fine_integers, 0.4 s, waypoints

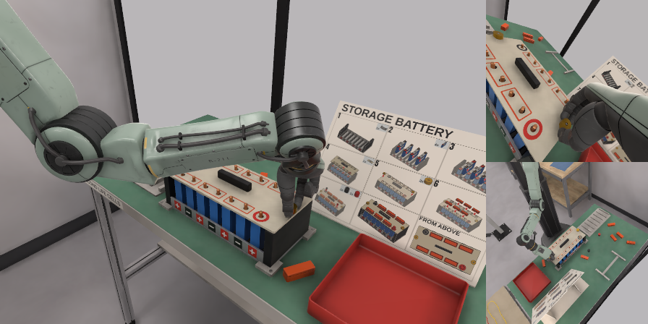R 543 -323 984, 0 0 -100, 90 44 0, 17, tips 20 40 147, 30 75 149, 8 75 148, -13 49 77. Base. Camera 70 -658 1414, 61 62 -49, 72 -69 2
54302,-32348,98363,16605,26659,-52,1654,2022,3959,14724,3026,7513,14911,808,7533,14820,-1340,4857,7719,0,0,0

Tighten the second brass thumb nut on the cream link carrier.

54295,-32262,98448,22005,22456,-16,0,2322,7259,13324,2833,5944,14372,701,6071,14241,-1339,4855,7283,-7,0,-4
